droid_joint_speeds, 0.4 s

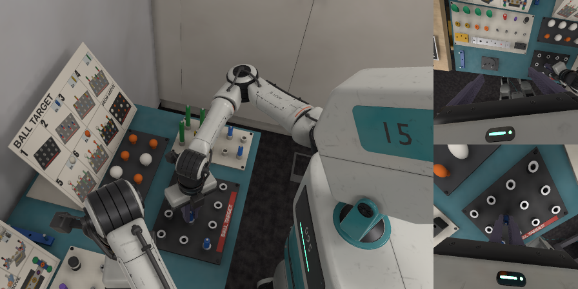R joints 70 57 -81 123 -103 90 -53, 369 -225 897, 0 0 -100, -88 -48 0, 14. L joints 121 14 -90 70 116 -107 60, 469 59 1216, 0 0 -100, 0 -100 0, 128. Torso joints 398. Camera 374 313 1949, -7 -60 -80, -100 4 6

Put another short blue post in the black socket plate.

[0.01, 0.00, 0.01, 0.01, 0.01, 0.01, 0.01, 0.77, 0.00, 0.00, 0.00, 0.01, 0.00, 0.00, 0.00, 0.00, 0.000]
